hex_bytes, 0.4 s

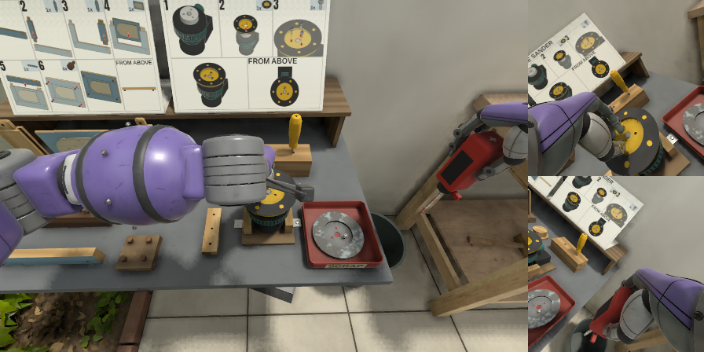R 348 294 275, 0 100 0, -21 0 98, 35, tips 15 21 124, 22 71 125, 4 72 125, -12 64 121. L -3 384 288, 1 100 7, -12 7 -99, 12, tips 15 -33 124, 24 -60 125, 6 -59 125, -10 -40 66. Base. Head 0 50. Camera 562, 0 77 64, 100 0 0

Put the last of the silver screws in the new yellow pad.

800800800800800800C94800800800800800800800800800800800800A887FF74F80382AA17E267F47F080A800800800800800800800800800800800800800800
